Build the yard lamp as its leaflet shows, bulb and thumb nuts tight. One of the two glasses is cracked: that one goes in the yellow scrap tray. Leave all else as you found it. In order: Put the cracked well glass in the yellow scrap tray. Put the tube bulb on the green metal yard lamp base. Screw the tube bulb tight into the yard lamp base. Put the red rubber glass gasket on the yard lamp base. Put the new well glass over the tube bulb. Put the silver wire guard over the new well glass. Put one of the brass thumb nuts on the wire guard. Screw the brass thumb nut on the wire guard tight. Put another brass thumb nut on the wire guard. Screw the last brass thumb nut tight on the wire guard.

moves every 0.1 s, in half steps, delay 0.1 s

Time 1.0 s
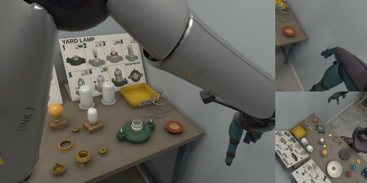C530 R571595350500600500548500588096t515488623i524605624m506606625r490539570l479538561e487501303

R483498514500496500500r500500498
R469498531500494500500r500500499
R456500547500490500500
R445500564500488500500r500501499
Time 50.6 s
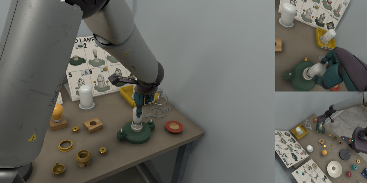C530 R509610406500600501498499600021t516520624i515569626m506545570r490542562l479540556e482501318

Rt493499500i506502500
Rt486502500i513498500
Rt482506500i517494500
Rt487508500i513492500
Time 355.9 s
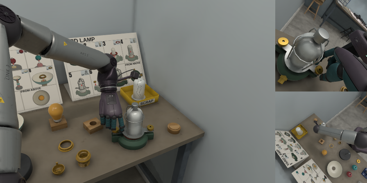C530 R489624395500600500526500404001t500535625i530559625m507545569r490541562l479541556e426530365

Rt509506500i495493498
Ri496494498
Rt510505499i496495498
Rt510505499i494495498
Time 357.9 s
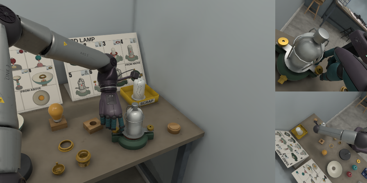C530 R489624395500600500526500404001t500535625i530559625m507545569r490541562l479541556e426530365

hold
Rt508504499i495495498
Rt508503499i494495498
Rt509503498i493495497
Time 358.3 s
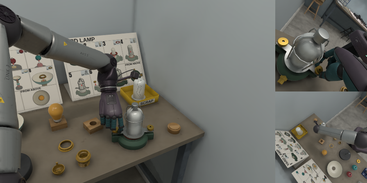C530 R489624395500600500526500404001t503537625i527560625m507545569r490541562l479541556e426530365

Rt510504498i493495497
Rt511505498i494494497
Rt510506498i494493498
Rt508507498
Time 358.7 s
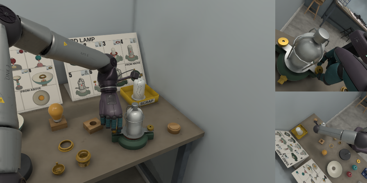C530 R489624395500600500527500404007t512532625i518564625m507545569r490541562l479541556e426530365

Rt504497500i497501500
Rt502495500i499503500
Rt501493500i499505500
Rt497495500i501504500
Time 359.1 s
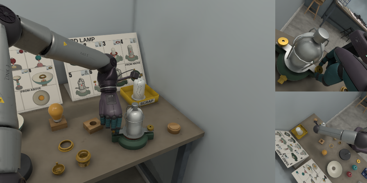C530 R489624395500600500527500404012t516528625i515567626m507545569r490541562l479541556e426530365

Rt491498500i508501500
Rt485504500i514496500
Rt484508500i515493500
Rt490509500i509492500
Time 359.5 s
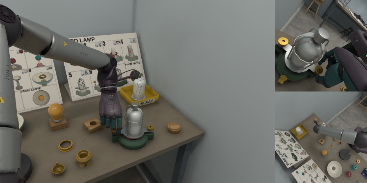C530 R489624395500600500526500404014t505527625i526567626m507545569r490541562l479541556e426530365

Rt499510500i501491499
Rt507511499i495490498
Rt509510499i494490497
Rt509505500i495494498
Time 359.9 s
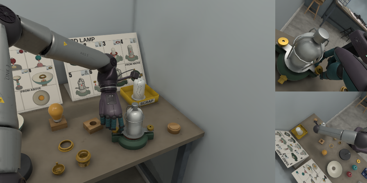C530 R489624395500600500526500404000t500536625i529558625m507545569r490541562l479541556e426530365

hold
Rt510504499i495495498
Rt511505498i494495497
R501500499t512505498i493495497
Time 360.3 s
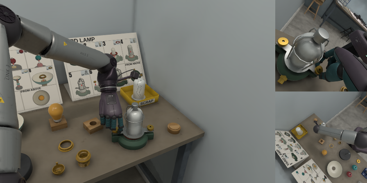C530 R489624395500600500527500404003t503534625i527560626m507545569r490541562l479541556e426530365

Rt512506498i493494497
Rt511508498i493493498
Rt510509498
Rt509510497
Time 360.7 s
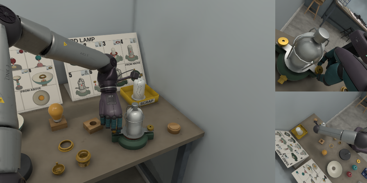C530 R489624395500600500527500404010t511530625i517565626m507545569r490541562l479541556e426530365

Rt504498500i498502500
Rt503495500i499505500
Rt501495500
Rt495498500i505502500
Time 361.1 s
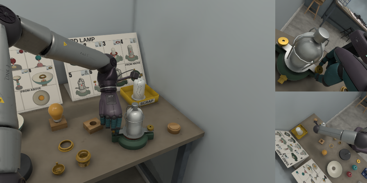C530 R489624395500600500527500404015t515526625i515568626m507545569r490541562l479541556e426530365

Rt488502500i512498500
Rt483507500i515494500
Rt487509499i512492499
Rt495509499i504492499
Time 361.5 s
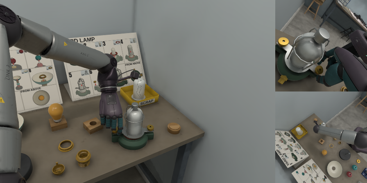C530 R489624395500600500526500404010t499530625i530564626m507545569r490541562l479541556e426530365

Rt504510499i497490498
Rt509510499i494489498
Rt509506500i495493499
Rt509505500
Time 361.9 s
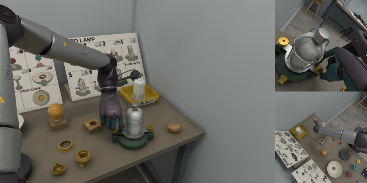C530 R489624395500600500526500404000t500536624i529558625m507545569r490541562l479541556e426530365

Rt509505500i495495498
Rt510505499i494495497
Rt511505498i493495497
Rt512506498i494494497
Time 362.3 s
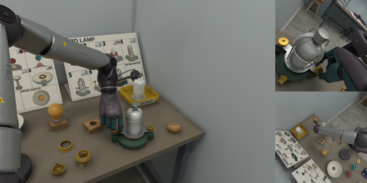C530 R489624395500600500527500404005t504533625i525561626m507545569r490541562l479541556e426530365

Rt512507497i494493497
Rt511509497i495492497
hold
Rt504499500i497501500
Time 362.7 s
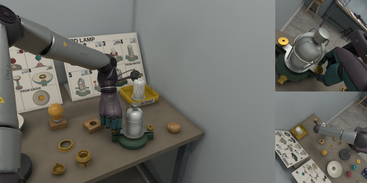C530 R489624395500600500527500404010t513529625i517565625m507545569r490541562l479541556e426530365

Rt503497500i499504500
Rt502495500i499505500
Rt497497500i502503500
Rt490500500i509500500
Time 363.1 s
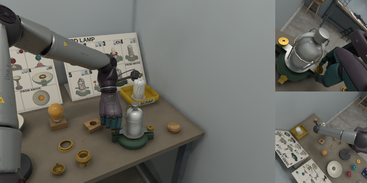C530 R489624395500600500527500404016t516526625i515569625m507545569r490541562l479541556e426530365

Rt484505500i514495500
Rt485508500i515493500
Rt492509500i508492500
Rt501510500i500491499
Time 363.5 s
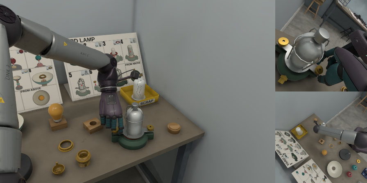C530 R489624395500600500526500404007t498531625i532563626m507545569r490541562l479541556e426530365

Rt507511499i494489498
Rt509510499i494490497
Rt509506500i495494498
Rt509505500i495495498
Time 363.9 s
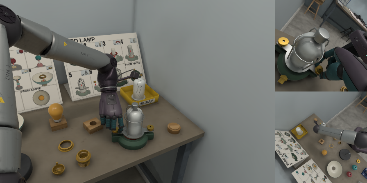C530 R489624395500600500526500404001t501536625i529558625m507545569r490541562l479541556e426530365

Rt510505499i494495498
Rt511505498i494495497
Rt512506498i494494497
Rt512507497i493494497
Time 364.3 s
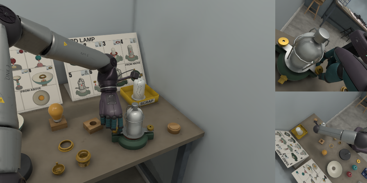C530 R489624395500600500527500404005t505533625i524562626m507545569r490541562l479541556e426530365

Rt511508498i494493498
Rt510509498i495492498
hold
R500498497t504497500i498503500
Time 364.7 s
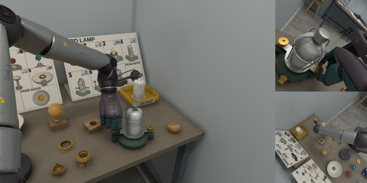C530 R489624395500600500527500404009t514530625i516565626m507545569r490541562l479541556e426530365

Rt503494500i499505500
Rt500495500i500505500
Rt493498500i506502500
Rt486503500i513497500
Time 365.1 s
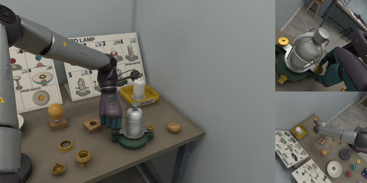C530 R489624395500600500527500404017t515525625i515569626m507545569r490541562l479541556e426530365

Rt484507500i515493500
Rt489509499i511492499
Rt498509499i503492499
Rt505510499i496490498
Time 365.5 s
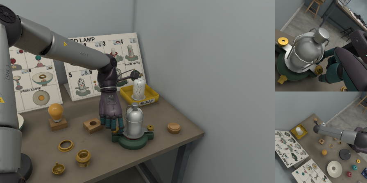C530 R489624395500600500526500404006t498532625i531562625m507545569r490541562l479541556e426530365

Rt508510500i493490498
Rt509506500i495493498
Ri496494498
Rt510505499i496495498
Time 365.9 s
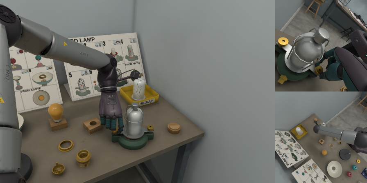C530 R489624395500600500527500404001t501535625i528559625m507545569r490541562l479541556e426530365

Rt511505499i494495498
Rt511504498i493495497
Rt512505498i493495497
Rt512506498i493494497
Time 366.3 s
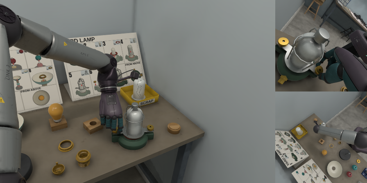C530 R489624395500600500527500404006t506532624i522562625m507545569r490541562l479541556e426530365

Rt512507498i494493498
Rt511508498
Rt507497500i498502500
Rt506494500i499505500
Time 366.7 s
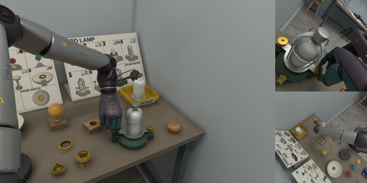C530 R488625395500600500527500404008t511531624i515564625m507545569r490541562l479541556e426530365

Rt504494500i499506500
Rt497497500i504503500
Rt489501500i510499500
Rt484505500i515494500
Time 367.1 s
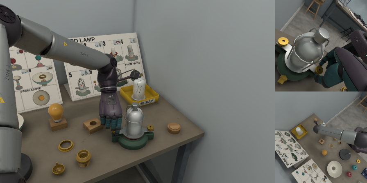C530 R489624395500600500526500404017t513525624i517570626m507545569r490541562l479541556e426530365

Rt486508500i514492500
Rt494509500i507492499
Rt503510500i499491499
Rt508511500i494490498
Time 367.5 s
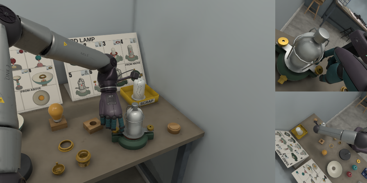C530 R489624395500600500526500404002t499535625i531560625m507545569r490541562l479541556e426530365

Rt509507500i494492498
Rt509505500i495494498
Rt509505499i495495498
Rt510505499i494495498
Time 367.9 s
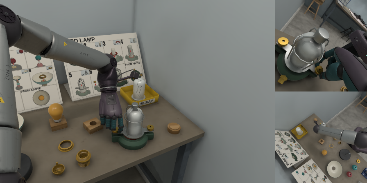C530 R489624395500600500527500404001t501535625i528559625m507545569r490541562l479541556e426530365

Rt512505498i494495497
Rt513505498i493495497
Rt514506498i493495497
Rt514507499i493493498
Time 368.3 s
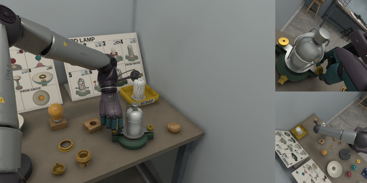C530 R489625395500600500527500404006t504533624i522563625m507545569r490541562l479541556e426530365

Rt514508498i496492498
Rt510497501i497502500
Rt509494501i498504500
Rt508493501i499506500
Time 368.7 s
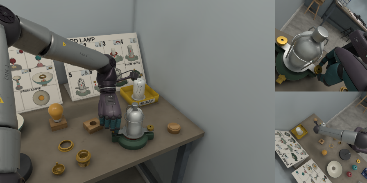C530 R488625395500600500527500404011t511529624i515565626m507545569r490541562l479541556e426530365

Rt500496500i501504500
Rt492499500i508501500
Rt485504500i513496500
Rt484508500i515492500
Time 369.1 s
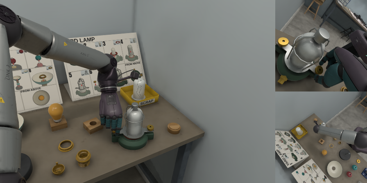C530 R489624395500600500526500404017t510525625i520569626m507545569r490541562l479541556e426530365

Rt490509500i509492500
Rt500510499i502491499
Rt507511499i496490498
Rt509510499i494490497
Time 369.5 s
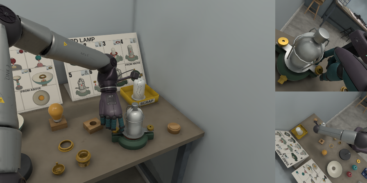C530 R489624395500600500526500404002t499535625i530559625m507545569r490541562l479541556e426530365

Rt509506500i495494498
Rt509505500i495495498
Rt510505499i495495498
Rt511505499i494495498
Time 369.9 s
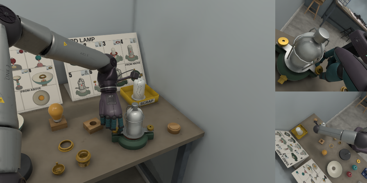C530 R489624395500600500527500404002t501535624i527560625m507545569r490541562l479541556e426530365

Rt512505498i493495497
Rt514505498i493495497
Rt514506498i493493497
Rt514507499
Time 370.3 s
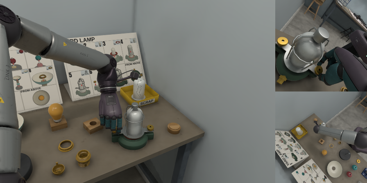C530 R488625395500600500527500404007t506532623i518564625m507545569r490541562l479541556e426530365

Ri497492498
R504498501t510505499i499494499
Rt509498500i499501500
Rt509493501i499506500
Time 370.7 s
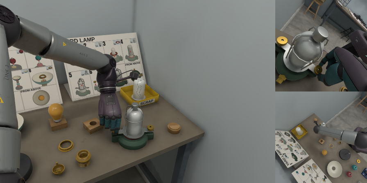C530 R488625395500600500527500404009t509530624i515565626m507545569r490541562l479541556e426530365

Rt507494501
hold
Rt500498500
Rt499499500i501501500
Rt500501500i500499500
Rt500499500i500499500m500500502r500500501
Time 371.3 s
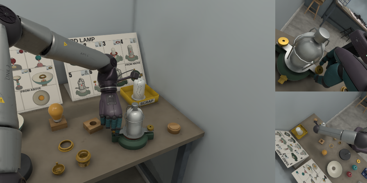C530 R489624395500600500526500404017t515525625i515570625m507545569r490541562l479541556e426530365

Rm500499504r500500502l500500502
hold
Rt500498500i500502500m499499503r500500502
Rl500499501
R500500497
Rm500500501r500499501l500499501
hold
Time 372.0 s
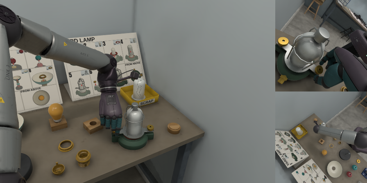C530 R489625395500600500526500404020t515522625i515571625m506543574r490540566l479539559e426530365

Rr500499501
Rl500500501
R503500497
hold
R501502496
R500502497
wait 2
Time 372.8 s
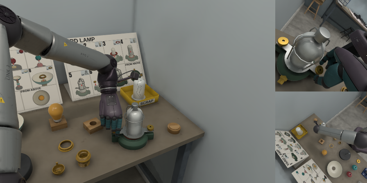C530 R489625395500600500526500404020t515522625i515572625m506543574r490540566l478539560e426530365

R500500497
hold
R500502497
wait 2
R501500499
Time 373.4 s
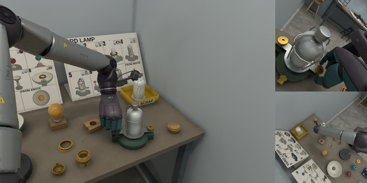C530 R489626395500600500526500404020t515522625i515572625m506543574r490540566l478539560e426530365

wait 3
R500498497
R500496497
R500494497
hold
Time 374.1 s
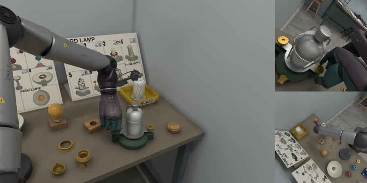C530 R489625395500600500526500404020t515522625i515572625m506543574r490540566l478539560e426530365

R501494499
R501494499
hold
hold
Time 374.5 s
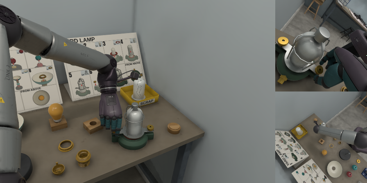C530 R489625395500600500526500404020t515522625i515572625m506543574r490540566l478539560e426530365

hold
Rt500506500i500495500
hold
Rt500506500i500495500
Rt500505500i500495500
